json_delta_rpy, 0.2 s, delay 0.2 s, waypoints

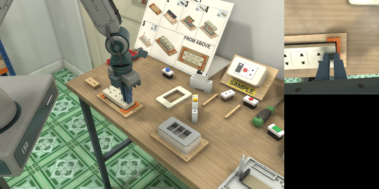R 409 206 47, 1 1 -100, 73 -68 0, 7. Camera 551 -530 636, -10 79 -61, 99 6 -9

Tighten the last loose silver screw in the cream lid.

{"arm": {"position": {"x": -0.1, "y": 0.4, "z": -0.2}, "rotation": {"roll": -0.2, "pitch": 0.0, "yaw": -0.3}, "grip": 0.18}}
